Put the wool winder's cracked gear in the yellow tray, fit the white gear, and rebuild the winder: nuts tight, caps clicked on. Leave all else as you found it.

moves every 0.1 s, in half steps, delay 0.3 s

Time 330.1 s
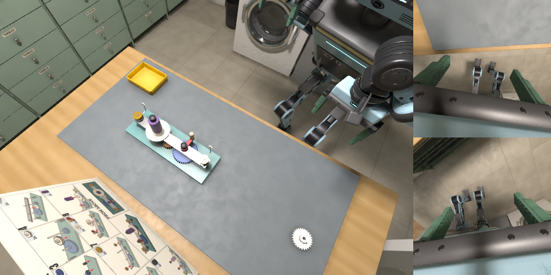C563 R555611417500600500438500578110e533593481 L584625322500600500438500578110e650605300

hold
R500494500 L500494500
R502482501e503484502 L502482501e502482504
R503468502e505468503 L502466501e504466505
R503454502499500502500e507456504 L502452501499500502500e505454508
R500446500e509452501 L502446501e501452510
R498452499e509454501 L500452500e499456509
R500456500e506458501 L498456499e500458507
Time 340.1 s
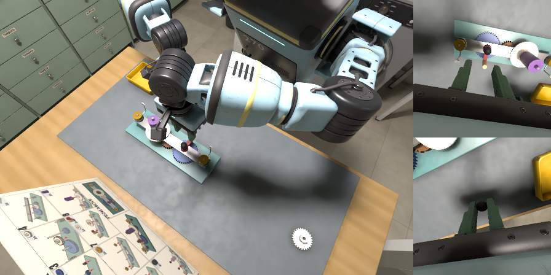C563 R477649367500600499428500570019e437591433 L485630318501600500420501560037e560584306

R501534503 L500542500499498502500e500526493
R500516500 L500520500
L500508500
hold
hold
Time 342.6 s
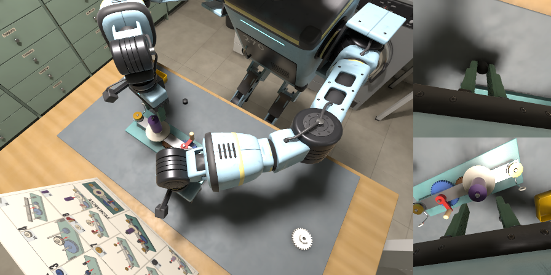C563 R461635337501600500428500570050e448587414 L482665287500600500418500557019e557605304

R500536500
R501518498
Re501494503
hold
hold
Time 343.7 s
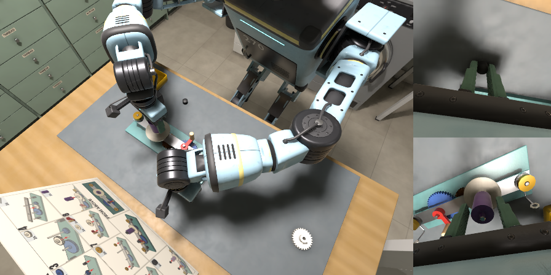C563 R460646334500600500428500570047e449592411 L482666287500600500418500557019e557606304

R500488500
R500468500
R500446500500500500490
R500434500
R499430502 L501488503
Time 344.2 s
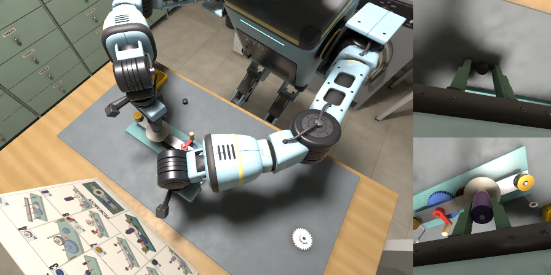C563 R460644334500600500428500570033e449592411 L482666287500600500418500557040e557606304

R499432502 L500468507
R489448507 L501450522
R467474520 L501440545
R443500533 L501442564
R426522541 L499452579e506464501
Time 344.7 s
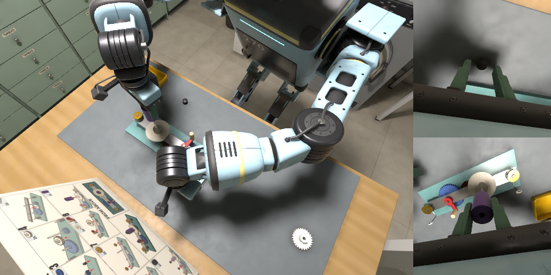C563 R460627335500600500428500570033e451584411 L482662288500600500418500557040e558604304

R419536544 L499466586e500470504
R421546545 L501480587e495482504
R426556544 L502496578e494492506
R434562539 L501512559
R443572533 L500524538
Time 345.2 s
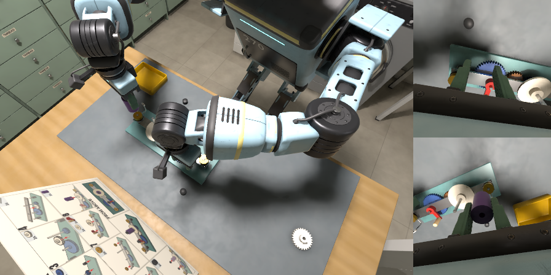C563 R442630344500600500428500570033e445585419 L482649307500600500418500557040e559596304

R451580526 L500532516
R467580520 L501528503
R482572510e492526509
R492558505 L500502500
R497542501
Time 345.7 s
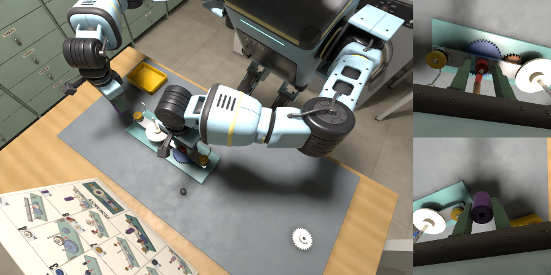C563 R427649353500600500428500570033e438595429 L482654319500600500418500557040e558596304

R500526500
R500510500
hold
hold
hold
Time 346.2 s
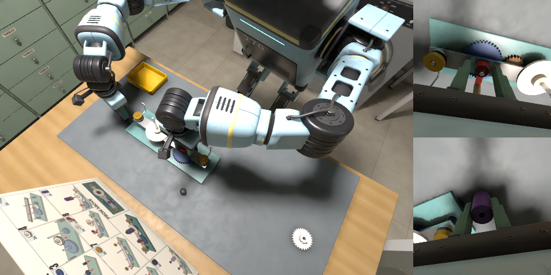C563 R425661354500600500428500570033e436601430 L482655319500600500418500557040e558597304

R500500500500500500515 L500500500500500500475
R500500500500500500511
hold
hold
hold
hold
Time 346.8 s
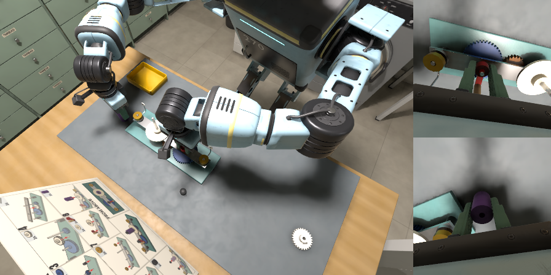C563 R425661354500600500428500570033e436601431 L482655319500600500418500557023e558597304

R500492500 L500492500500500500490
R500480500 L500478500
R500464500 L500460500
R500454500 L500448500
R509442494 L508444495
R527430483 L524444484
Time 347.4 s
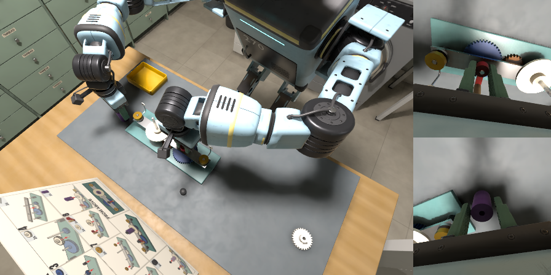C563 R425659354500600500428500570044e436600431 L482653319500600500418500557023e558596304

R547428473 L546454467
R564434464 L565472451
R575444457 L576494444
R580452453 L580512441e584504462
R581464451 L576532444e578510468
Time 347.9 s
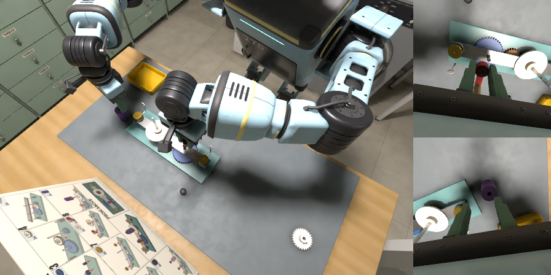C563 R430643351500600500428500570044e439593428 L487639315500600500418500557023e563590302

R582478449 L571548449
R573502458e531490456 L560564459
R554530469 L546578467
R529554483 L530580478
R511570493 L514574488
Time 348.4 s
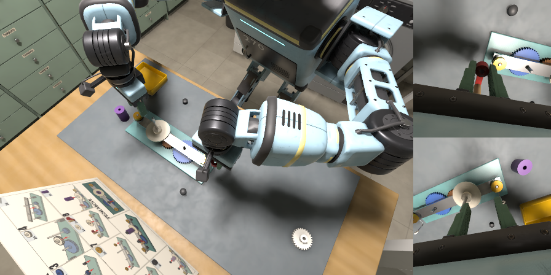C563 R452632339500600500428500570044e447587415 L507644301500600500418500557023e584592293

R503572499 L503560495
R500564500 L501542498
R500548500 L500524500
R502534501 L502510501
R502520501
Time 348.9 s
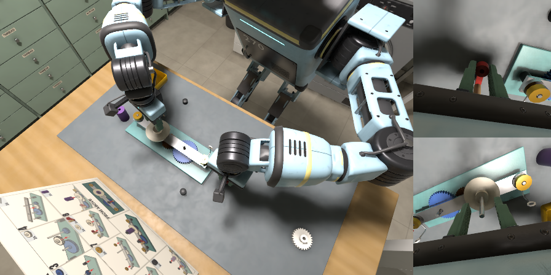C563 R460645334500600500428500570044e449592411 L515663295500600500418500557023e592602290

R500510500
hold
hold
hold
R500500500500500500475 L500502500500500500519
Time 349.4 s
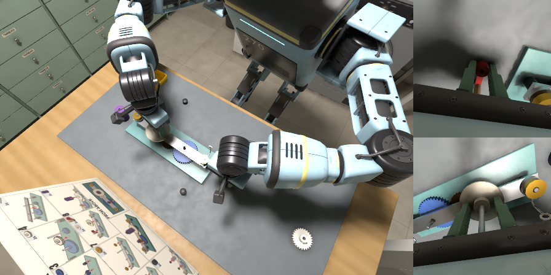C563 R460654334500600500428500570044e448597411 L515666295500600500418500557023e592603290

hold
hold
hold
hold
hold
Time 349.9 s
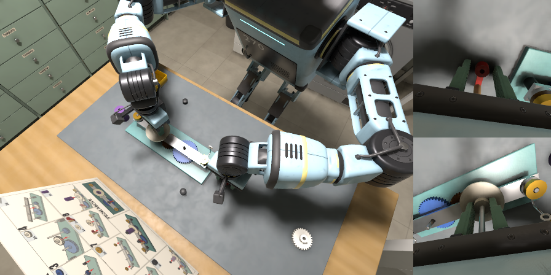C563 R460654334500600500428500570027e448597411 L515667295500600500418500557042e592603290

R500484500500500500490
R500460500
R500434500
R500422500
R502416501 L500490500
R502418501 L500474500
R513438510500512500500e509462505 L496454502500508500500
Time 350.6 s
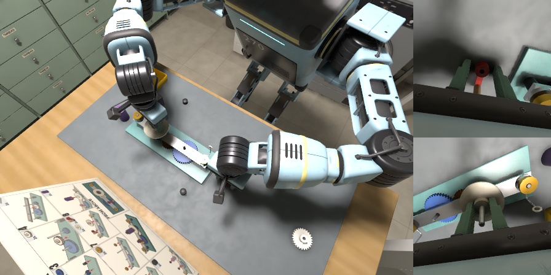C563 R460646334500600500428500570026e448593411 L515666295500600500418500557042e592603290

R538468523500534500500e499470518 L491438506500522500500
R561494535500556500500e494470525 L480430514500536500500
R573512542500572500500e493472526 L469436523500546500500
R577524547501580498500e493480524 L461446530500552500500
R577532547501584498500e496482518 L456456534500556500500
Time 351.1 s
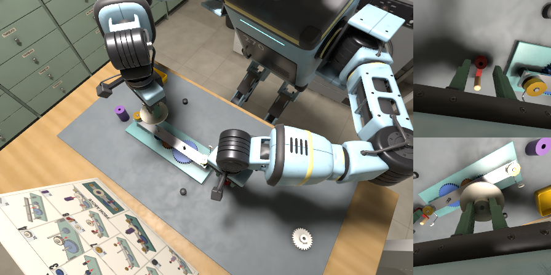C563 R463629337500600500437500577026e450583412 L514658296500600500422500563042e591600291

R577538547501586498500 L452464536500556500500
R572548544498588499500 L457476532500548500500
R568554542498588499500 L462488528500538500500
R563564536501590498500e510492492 L471508520500524500500
R555576529501590498500 L488534509500510500500e486508503
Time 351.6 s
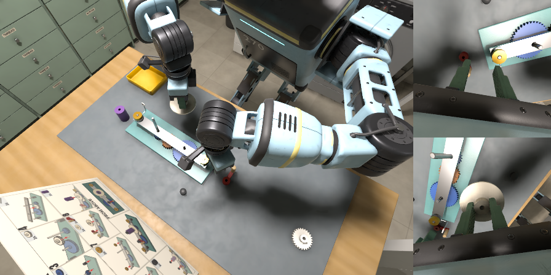C563 R484635349500600500504500600026e449577418 L504643304500600500461500592042e580594294

R545582523500586500500 L497548501
R530580516500572500500 L501542498
R514570508500552500500 L500530500
R503548502500526500500 L500514500
R502528501
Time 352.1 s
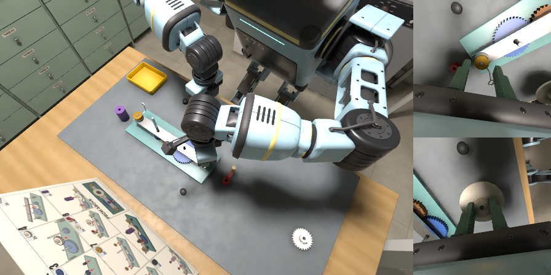C563 R499654358500600500576500565026e452576414 L498648308500600500479500598042e574595296

R500512500
hold
hold
R500500500498500499516
hold
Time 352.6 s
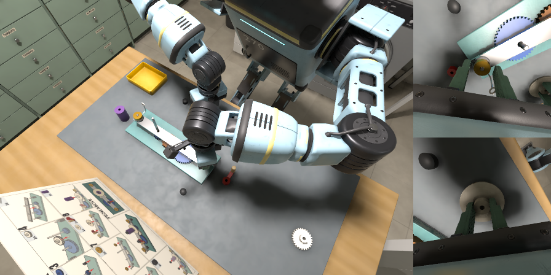C563 R501665359500600500589500546026e453581411 L498652308500600500479500598042e574597296

R500500500500500500500
hold
R500494500
R500482500
R494462499500508500500
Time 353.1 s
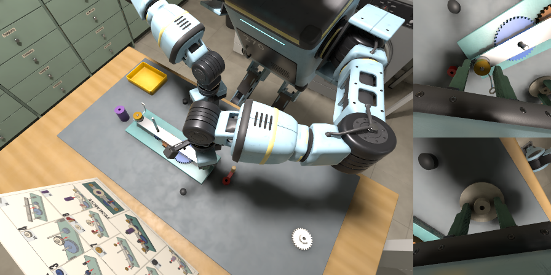C563 R501665359500600500589500546042e452581411 L498652308500600500479500598042e574597296

R480440497500526500500
R462426493500548500500e496456537
R442430488500568500500e497458540
R425442485500582500500e495466539
R414452483500588500500
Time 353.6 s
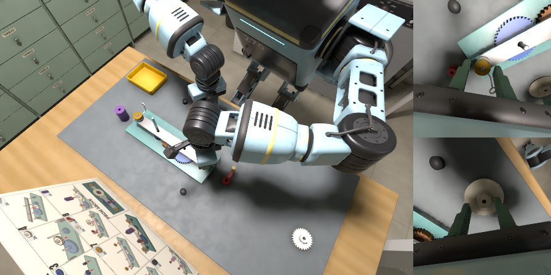C563 R499658359500600500593500538042e452577414 L498652308500600500479500598042e574597296

R406460481500588500500
R405470480502586501500
R402476480502586501500
R403480478500588500500e489512507
R402486480499588502500e489516503
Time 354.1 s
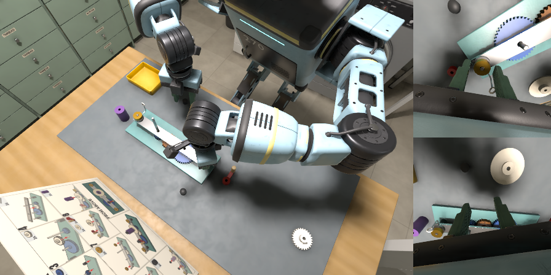C563 R479642355500600500594499466042e450569424 L498652308500600500479500598042e574597296

R404492481499586502500
R414500483500580500500
R431508486500566500500
R451526491501546503500
R475550494501522503500
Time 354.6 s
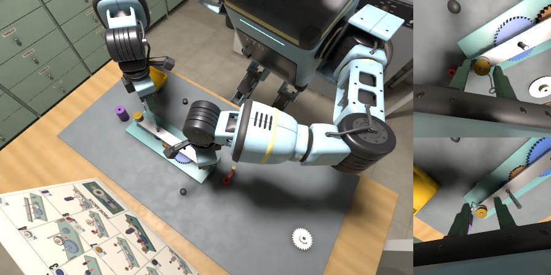C563 R453638349500600500539500408042e448571425 L498652308500600500479500598042e574597296

R492562498
R500554500
R500536500
R500518500
hold
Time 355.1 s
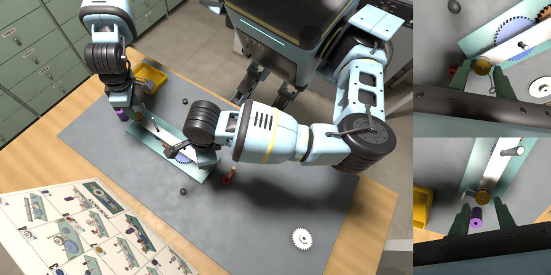C563 R442647347500600500504500400042e447577422 L498652308500600500479500598042e574597296

hold
R501500498500450500477 L500500500500452500478
R501500498500400500500e493512503 L500500500500406500500
R500500500500382500500 L500500500500388500500
R502500501500382500500 L500500500500384500500e497490501
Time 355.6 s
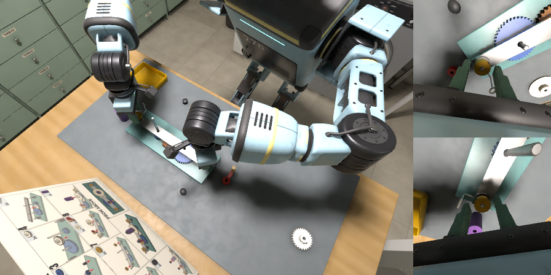C563 R442652347500600500504500400042e446579422 L498652308500600500479500598042e574597296

R502500501501380498500 L500500500500384500500
R502500501501380498500 L500500500500384500500
R502500501500380500500 L500500500500384500490e498486503
R499500502500380500500e495510504 L500500500500384500500
R499500502500380500500 L500500500500384500500
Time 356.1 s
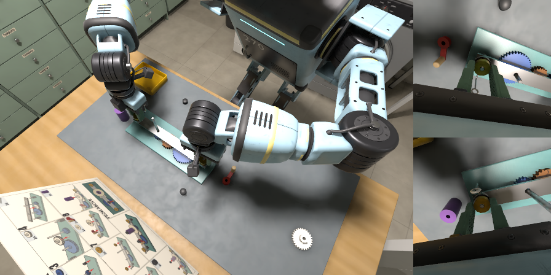C563 R442652347500600500588500452029e444583423 L498652308500600500407500537027e574595296

R500500500500378500500 L500500500500384500500
R499500502500380500500 L500500500500384500500
R499500502500380500500 L500500500500384500500e501488503
R499500502500380500500e498508496 L500500500500386500500
R499500502500380500500 L500500500500386500500
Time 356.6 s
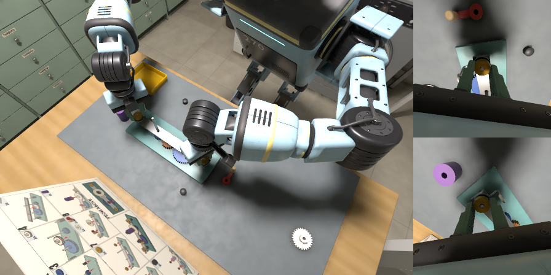C563 R442651347500600500582500558028e442587423 L498652308500600500423500436027e574593297

R498500499500380500500 L500500500500384500500
R498500499500380500500 L500500500500384500500
R498500499500380500500 L500500500500384500500e499480506
R498500499499380502500 L500500500500384500500
R498500499499380502500e499504502 L500500500500384500500
